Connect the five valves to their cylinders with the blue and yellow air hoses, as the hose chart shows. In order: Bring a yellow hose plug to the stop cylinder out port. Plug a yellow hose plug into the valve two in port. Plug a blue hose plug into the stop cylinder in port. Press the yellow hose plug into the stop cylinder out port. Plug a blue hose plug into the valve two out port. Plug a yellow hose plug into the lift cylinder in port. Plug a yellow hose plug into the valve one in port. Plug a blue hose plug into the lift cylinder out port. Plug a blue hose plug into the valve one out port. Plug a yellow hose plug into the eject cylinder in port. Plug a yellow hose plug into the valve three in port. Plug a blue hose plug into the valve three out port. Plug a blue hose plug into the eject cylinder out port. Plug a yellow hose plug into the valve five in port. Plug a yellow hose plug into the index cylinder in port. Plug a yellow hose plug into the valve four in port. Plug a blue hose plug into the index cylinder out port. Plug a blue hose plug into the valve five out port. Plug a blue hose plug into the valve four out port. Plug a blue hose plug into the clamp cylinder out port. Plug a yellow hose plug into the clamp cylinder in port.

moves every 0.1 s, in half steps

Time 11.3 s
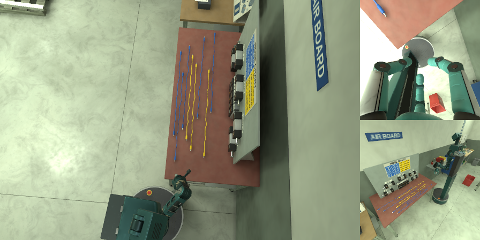C572 R516985290500600500538500407041t500471652i525514653m475514653e481955229

B514501522
B508501513
hold
hold
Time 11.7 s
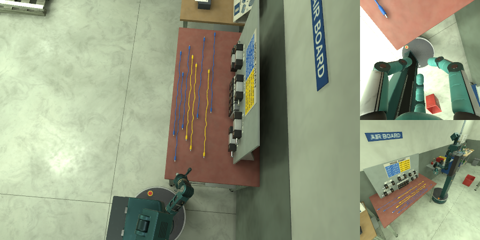C572 R518985291500600500542500409041t500471652i525514653m475514653e485955229

hold
R500500500
hold
hold
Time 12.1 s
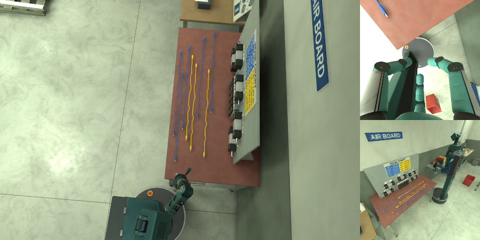C572 R517985291500600500542500409041t500471652i525514653m475514653e485955230

hold
hold
hold
B500500500
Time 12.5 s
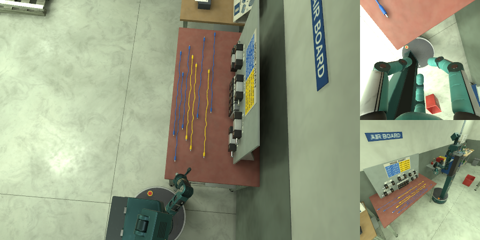C572 R517985291500600500542500409041t500471652i525514653m475514653e485955230

B501500500
B503500500
B505500501
B507500500
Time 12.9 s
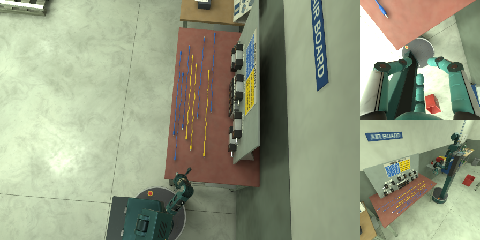C572 R518985292500600500542500409041t500471652i525514653m475514653e486955230

B508500500
B509500500
B509500500
B510500501
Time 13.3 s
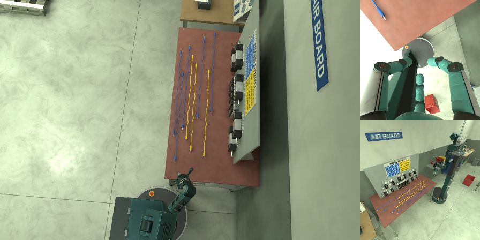C572 R521985291500600500543500410041t500471652i525514653m475514653e490955229

B510500501
B511500501
B510500501
B510500502
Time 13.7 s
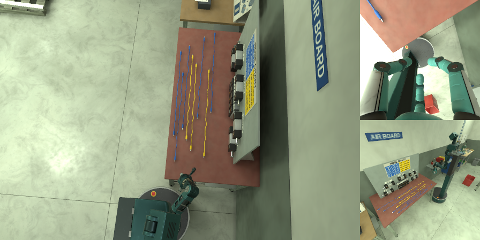C572 R525985291500600500543500410041t500471652i525514653m475514653e494955229

B509500502
B508500502
B507500502
B506500502
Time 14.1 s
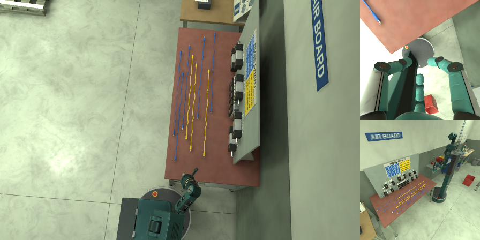C572 R529985291500600500544500410041t500471652i525514653m475514653e498955229

B504500502
hold
hold
hold
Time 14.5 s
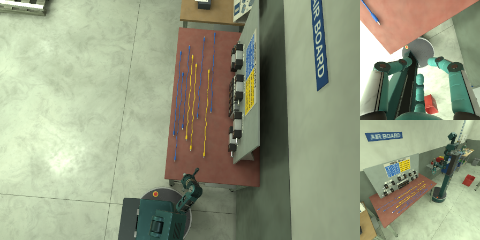C572 R530985291500600500544500410041t500471652i525514653m475514653e499955229

B500500500
hold
hold
hold
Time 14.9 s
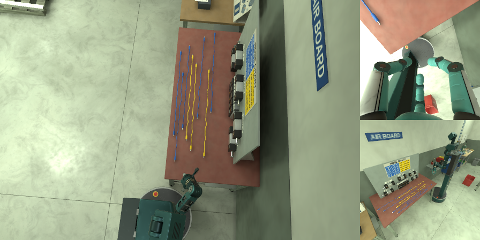C572 R530985291500600500544500410041t500471652i525514653m475514653e499955229

hold
hold
hold
hold
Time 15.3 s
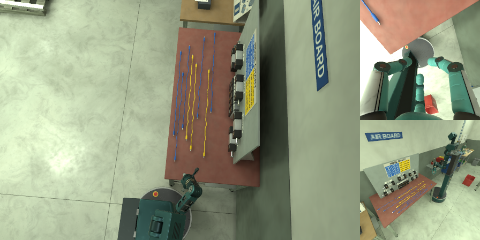C572 R529985291500600500544500410041t500471652i525514653m475514653e499955229

hold
hold
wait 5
B499500497
B496500488
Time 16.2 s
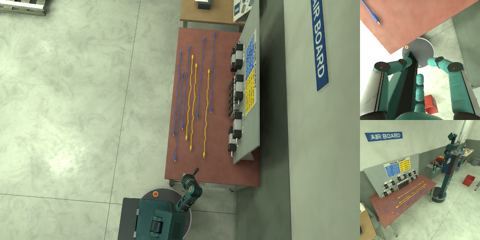C572 R530985291500600500543500410041t500471652i525514653m475514653e499955229

B491500472
B486501457
B482501444
R496498499 B479501437
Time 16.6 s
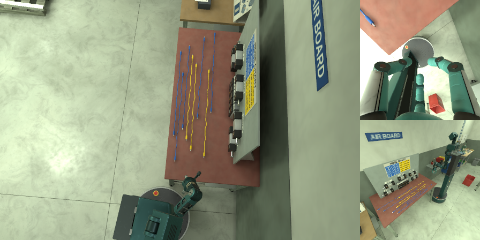C572 R531985286500600500532500405041t500471652i525514653m475514653e493955228

B477501432
R500500500 B477501431
B480501432
B483501439
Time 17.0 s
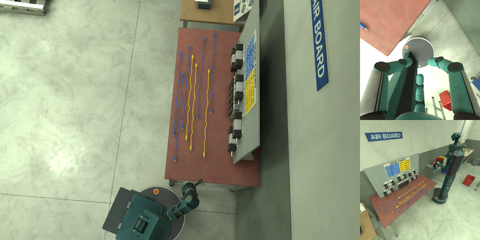C572 R530985277501600500513500401041t500471652i525514653m475514653e482955227

B487501450
B490501469
B495501486
R501500503 B506500498
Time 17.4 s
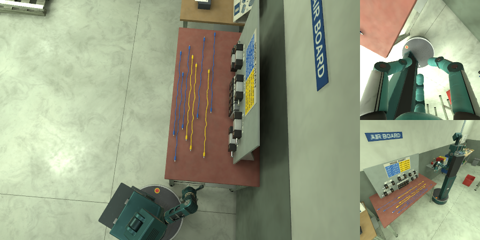C572 R530985272500600500503500400041t500471652i525514653m475514653e477955228

B521501501
B537500498
B545500494
B545500494
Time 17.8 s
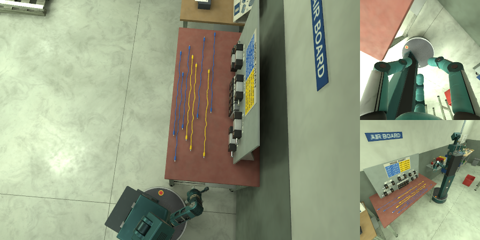C572 R541985267501600500504500400041t500471652i525514653m475514653e488955222

B536500497
B520500497
B507500502
B504500516
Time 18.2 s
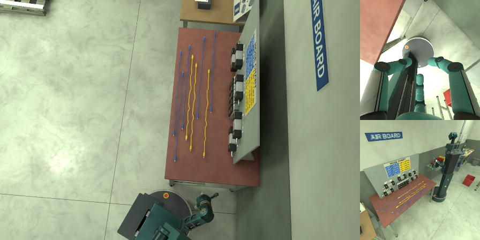C572 R552985261500600501503501400041t500471652i525514653m475514653e497955217

B508500534
B514501549
B518501559
B521501566
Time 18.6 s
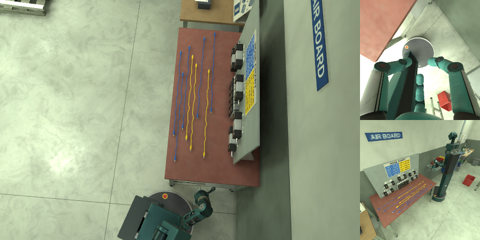C572 R550985268501600500516500401041t500471652i525514653m475514653e503955217

B522501570
R494500504 B523501574
B522501573
R497500501 B521501570
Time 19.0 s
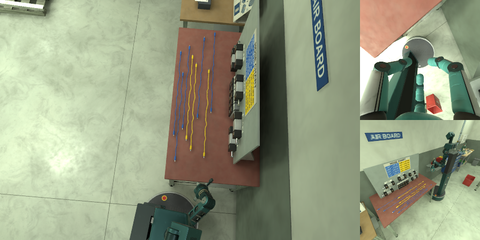C572 R549985277500600500537500407041t500471652i525514653m475514653e514955217

B519501563
B516501552
B511501539
B507500525
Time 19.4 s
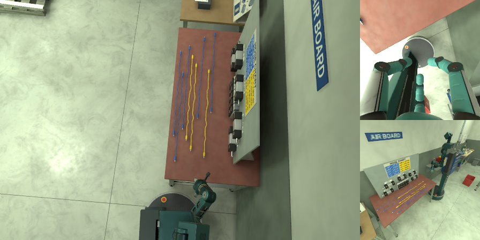C572 R548985284500600500551500414041t500471652i525514653m475514653e522955219

R496500500 B504500511
B510500502
B523500500
R507500498 B539500499
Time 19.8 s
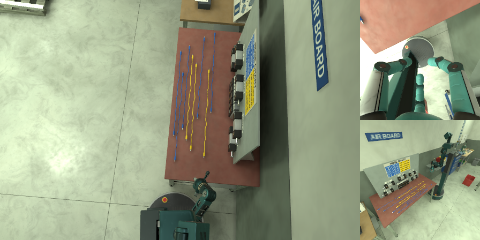C572 R549985285501600500552500415041t500471652i525514653m475514653e527955220

B551500497
B557500497
B557500497
B551500498
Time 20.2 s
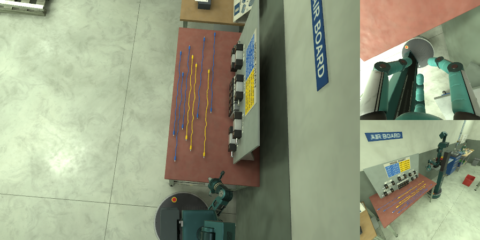C572 R575985286500600500552500415041t500471652i525514653m475514653e550955220

B541500499
B527500500
hold
hold
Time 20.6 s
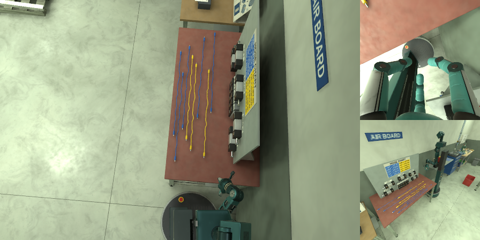C572 R588985285500600500552500414041t500471652i525514653m475514653e562955221

hold
hold
hold
hold
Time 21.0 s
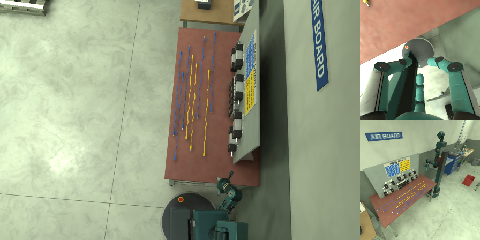C572 R586985286500600500552500415041t500471652i525514653m475514653e562955221

hold
hold
hold
B500500502
